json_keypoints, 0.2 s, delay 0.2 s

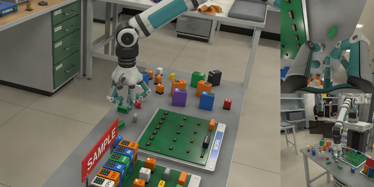R 661 270 65, -6 -2 -100, 67 -74 -3, 37, tips 0 -23 147, 26 -8 109, 17 23 147, -17 23 147, -25 -8 108. Base. Camera 300 1332 685, 25 -85 -46, -94 -32 8
{"arm": {"points": [668.6, 272.3, 184.7, 641.8, 290.6, 65.8, 680.0, 248.6, 64.3], "thumb": [0.0, -22.6, 146.7], "index": [25.6, -8.5, 108.7], "middle": [16.5, 23.0, 147.1], "ring": [-16.7, 22.9, 146.9], "little": [-25.4, -8.4, 108.1]}, "base": [0.0, 0.0, 0.000]}

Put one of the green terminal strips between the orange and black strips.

{"arm": {"points": [688.9, 218.2, 168.6, 683.2, 247.0, 48.9, 691.0, 190.7, 48.4], "thumb": [0.0, -23.4, 146.5], "index": [25.7, -8.7, 108.9], "middle": [16.1, 22.4, 147.1], "ring": [-16.8, 22.9, 146.9], "little": [-25.5, -7.9, 108.7]}}
